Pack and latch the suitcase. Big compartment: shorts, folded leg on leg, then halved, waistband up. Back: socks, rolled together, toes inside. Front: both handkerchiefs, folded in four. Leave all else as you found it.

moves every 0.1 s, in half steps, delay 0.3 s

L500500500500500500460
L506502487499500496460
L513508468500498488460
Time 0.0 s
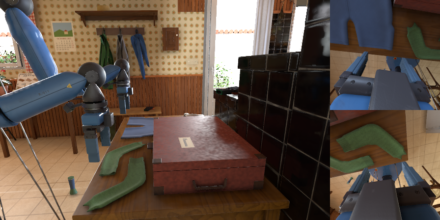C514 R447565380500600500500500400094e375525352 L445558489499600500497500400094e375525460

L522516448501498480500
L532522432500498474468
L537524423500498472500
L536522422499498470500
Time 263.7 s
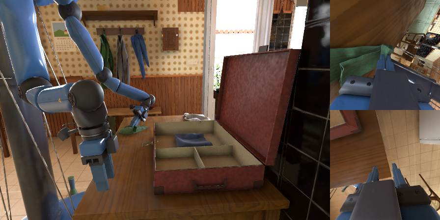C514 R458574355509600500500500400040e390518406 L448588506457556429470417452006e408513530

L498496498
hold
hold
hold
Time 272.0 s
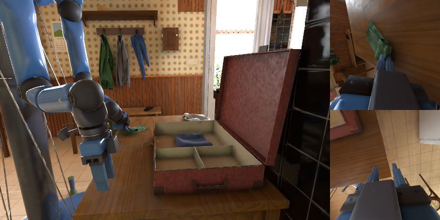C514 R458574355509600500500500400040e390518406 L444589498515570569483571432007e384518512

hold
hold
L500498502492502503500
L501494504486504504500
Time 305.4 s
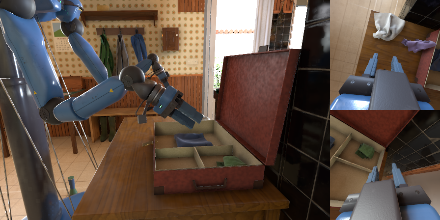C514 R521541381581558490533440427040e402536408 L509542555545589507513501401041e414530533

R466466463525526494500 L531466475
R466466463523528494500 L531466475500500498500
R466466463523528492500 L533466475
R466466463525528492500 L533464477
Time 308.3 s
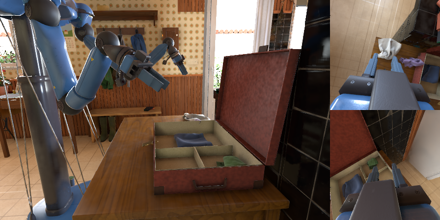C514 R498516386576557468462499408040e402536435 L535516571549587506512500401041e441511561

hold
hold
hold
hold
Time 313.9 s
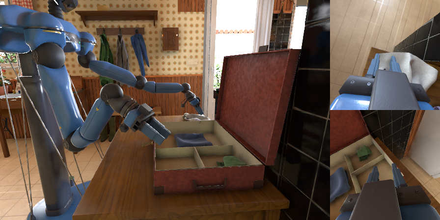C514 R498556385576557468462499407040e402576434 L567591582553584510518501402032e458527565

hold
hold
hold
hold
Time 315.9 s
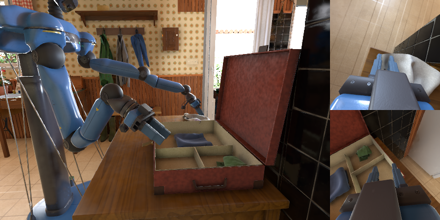C514 R498556385576557469462499407040e402576434 L568593582553584511518501402015e463513566

hold
L500502500
R500500500 L500502500
hold
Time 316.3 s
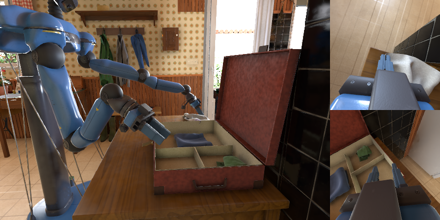C514 R498556385576557469462499407040e402576434 L568593582553584511518501402003e462517566

hold
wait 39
L502498500e488530498
L495492497500500498500e471574496
L491486495500500498495e467576495
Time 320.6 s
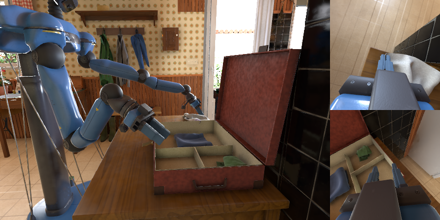C514 R498556385576557469462499407040e402576434 L568593582553584511518501402003e462518566

L490484498e475548496
L487478496502502498500e475546496
L482464491501502496500e467554493
L478456489501502494500e465554493
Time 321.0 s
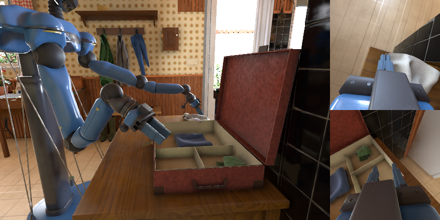C514 R498556385576557468462499407040e402576434 L567592581553584510518501402003e457529565

L474454490501502494500
L474456488501502494500
L476456488501502494500
L480462491
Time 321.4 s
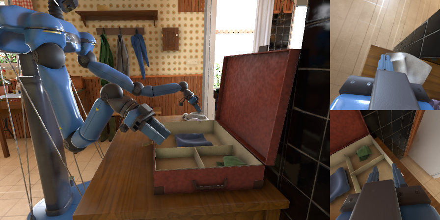C514 R498556385576557468462499407040e402576434 L563584579556582511517501402002e451540564

L487472494500502498500
L493484495
hold
hold
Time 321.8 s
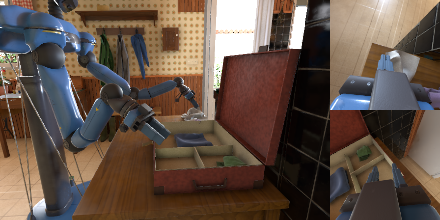C514 R498556385576557469462499407040e402576434 L558575577559580511516501401002e445547562

hold
hold
hold
hold
L500496500
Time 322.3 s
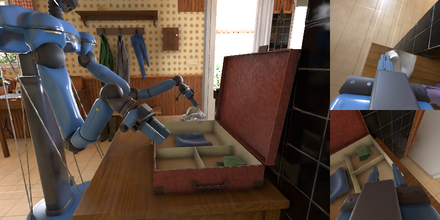C514 R498556385576557468462499407040e402576434 L557573576560579510515501401002e445548562

Re494494503 L500492500e498494500
Re491490505 L500488500e498488500
Re489486508 L498484500e498484500
R498502500e487484508 L498480500e498482500
Re485482510 L500476500e500478500
Re483478511 L500474500e500474500
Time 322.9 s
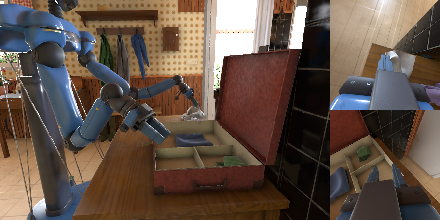C514 R498556385576557468462499407040e402575435 L557572576560579510515501401002e445547562

R500500500e481474511 L500470500e498470500
Re481470511 L500466500e498468500
Re479468511 L500464500e498464500
Re480466513 L500462500e498462500
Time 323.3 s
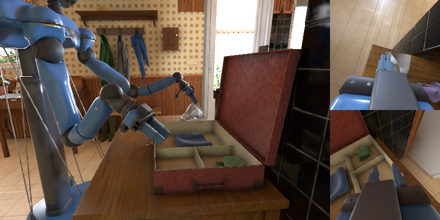C514 R498556385576557468462499407040e399571436 L557567576560579510515501401002e445542562

Re479464511 L500460500e498462500
Re481464511 L500458500e500462500
Re483464511 L500456500e500462500
Re483464511 L498454500e500462500
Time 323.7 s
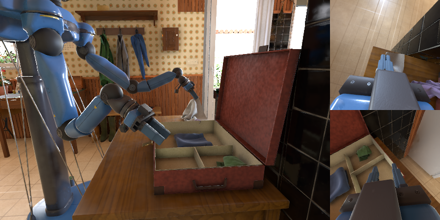C514 R498556385576557468462499407040e394564439 L557559576560579510515501401002e445534562

Re485462510 L498454500e500460500
Re485462508 L500456500e500460500
Re487462508 L500458500e500460500
Re487462508 L500460500e500462500
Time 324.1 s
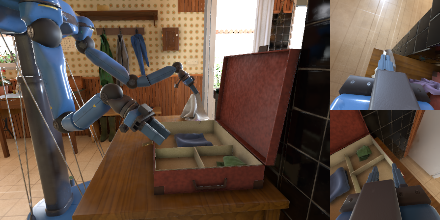C514 R498557385576557468462499407040e391556441 L557549576560579510515501401002e445525562

Re489462508 L500462500e498462500
Re491462505 L500462500e498462500
Re491462505 L500462500e498462500
Re491462505 L500464500e498462500
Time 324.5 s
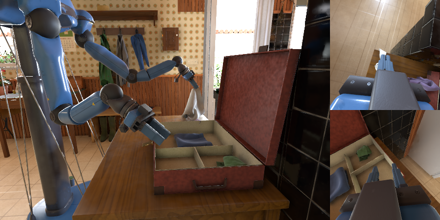C514 R498556385576557468462499407040e388548443 L557540576560579510515501401002e445516562

Re493460505 L500466500e498464498
R500498500e494460503 L498470500e496464499
Re496466503 L498472500e498470498
Re496474503 L500476500e498476500
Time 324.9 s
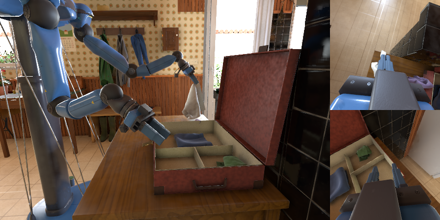C514 R498557385576557469462499407040e386539444 L557532576560579510515501401002e445507562

Re498482502 L500480500e500482500
Re498486500 L500484500e500486500
L500488500e500490500
R498498500 L500492500e500494500
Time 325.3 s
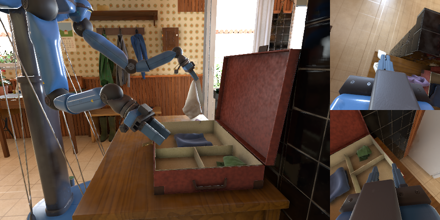C514 R498557385576557469462499407040e385532445 L557526577560579510515501401002e445501562

hold
hold
R500498500
hold
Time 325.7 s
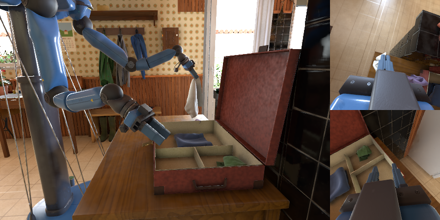C514 R498557385576557469462499407040e385530445 L557523577560579510515501401002e445498562

hold
hold
hold
L481494495500500498500
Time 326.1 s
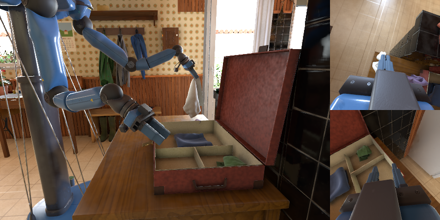C514 R498556385576557468462499407040e385530445 L557523577560579510515501401002e445498562

L462490488
L443488483501500496500
L432486480501502496500
L426486479
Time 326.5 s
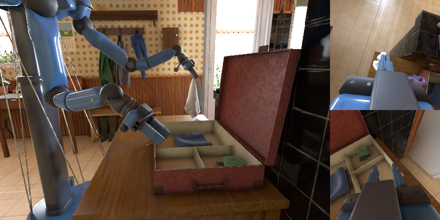C514 R498556385576557468462499407040e385530445 L555523576560579510515501401002e443500562

L426484479500500498500
L428486477501500496500
L428488477501502496500
L428486477499502496500
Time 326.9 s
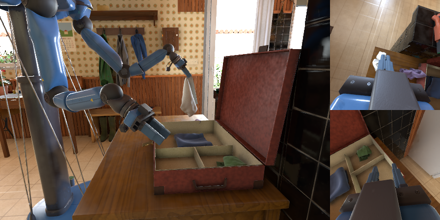C514 R498556385576557469462499407040e385530445 L541520572563577510514501401002e433510560

L428486477
L428486477502502498500
L428486479501502496500
L428486479
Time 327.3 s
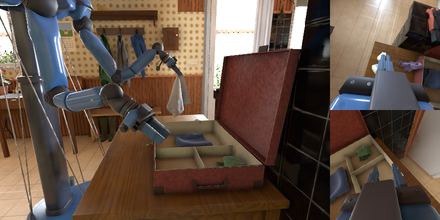C514 R498556385576557469462499407040e385530445 L525517566566575510514501401002e420518557

L428486479499500496500
L430486478501502496500
L432486478
L445488482500500498500
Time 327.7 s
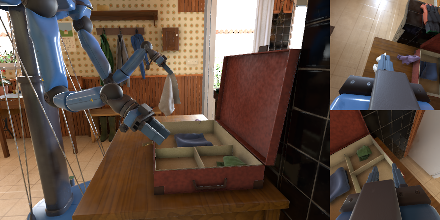C514 R498556385576557468462499407040e385530445 L509514561567573509513501401002e409524555

L464492489500500498500
L483496495
hold
hold
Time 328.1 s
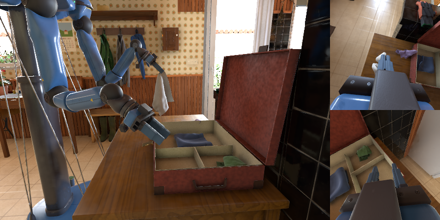C514 R498556385576557468462499407040e385530445 L495511557570571509512501401002e398527554

L500500500
hold
hold
hold
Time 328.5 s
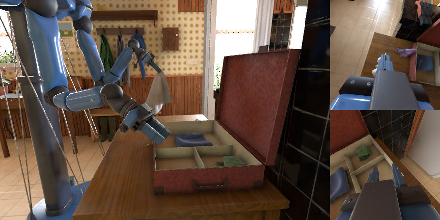C514 R498556385576557468462499407040e385530445 L493510556570571509512501401002e397527553

hold
hold
hold
hold
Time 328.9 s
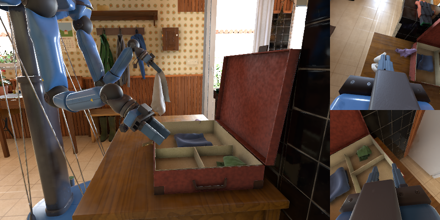C514 R498556385576557468462499407040e385530445 L493510556570571509512501401002e397527553

hold
hold
hold
hold
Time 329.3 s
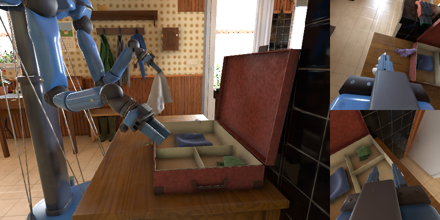C514 R498556385576557468462499407040e385530445 L493511556570571509512501401002e397527553

hold
hold
hold
hold
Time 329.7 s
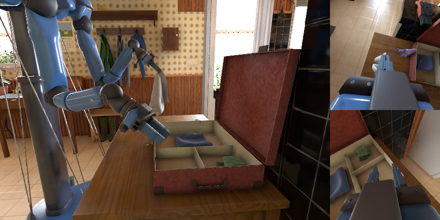C514 R498556385576557468462499407040e385530445 L493510556570571509512501401002e397527553

hold
hold
hold
hold
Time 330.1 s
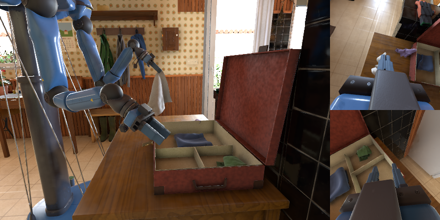C514 R498556385576557468462499407040e385530445 L493510556570571509512501401002e397527553

hold
hold
hold
hold
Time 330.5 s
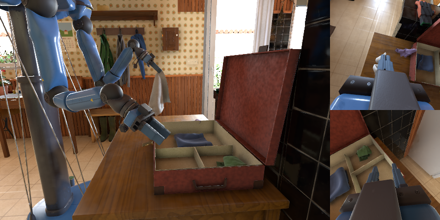C514 R498556385576557468462499407040e385530445 L493510556570571509512501401002e397527553

hold
hold
hold
hold
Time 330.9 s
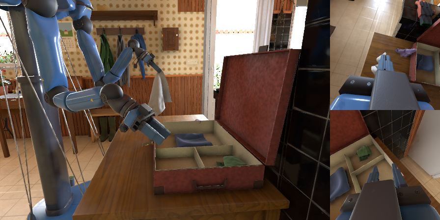C514 R498556385576557468462499407040e385530445 L493510556570571509512501401002e397527553

hold
hold
hold
hold
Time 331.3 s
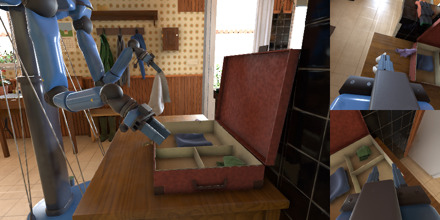C514 R498556385576557468462499407040e385530445 L493510556570571509512501401002e397527553

hold
hold
hold
hold
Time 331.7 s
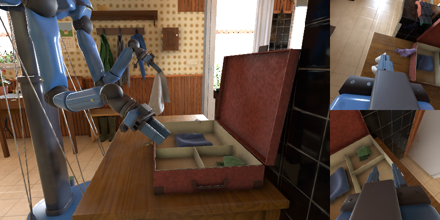C514 R498556385576557468462499407040e385530445 L493510556570571509512501401002e397527553

hold
hold
hold
hold
